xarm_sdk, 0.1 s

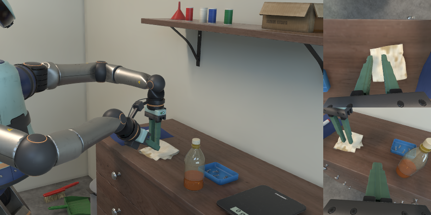R 509 164 126, 38 72 -58, 88 -47 0, 0. L 467 352 66, 0 0 -100, -77 63 0, 20. Camera 727 -935 581, -17 95 -28, 98 19 3
right.set_servo_cartesian([509.1, 163.9, 126.4, 179.6, -54.4, 62.3])
right.set_gripper_position(0)
left.set_servo_cartesian([466.8, 352.1, 66.5, -179.9, 0.0, -129.3])
left.set_gripper_position(212)

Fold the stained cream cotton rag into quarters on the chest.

right.set_servo_cartesian([509.0, 164.0, 126.5, 179.6, -54.4, 62.3])
left.set_servo_cartesian([470.0, 356.0, 50.6, -180.2, 5.4, -126.8])
left.set_gripper_position(318)
